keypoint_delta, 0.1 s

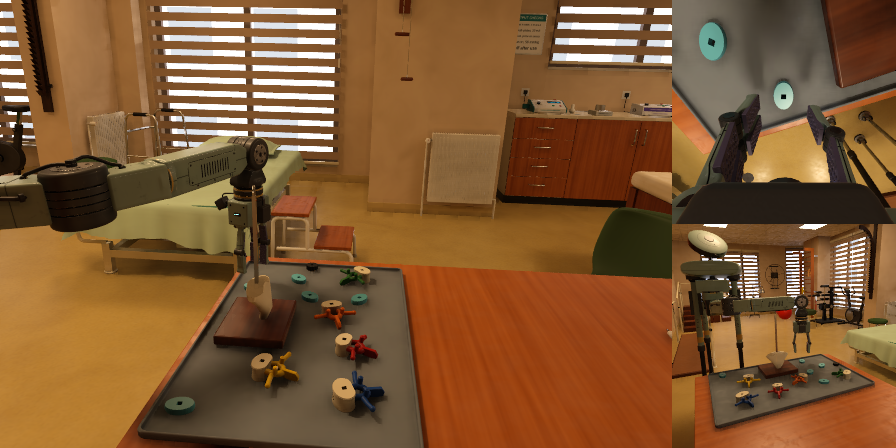R -184 424 997, 0 100 0, -43 0 -90, 55. Base. Camera 501, 1 32 95, 100 -2 0

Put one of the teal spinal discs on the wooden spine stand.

R501503500501500501501500501
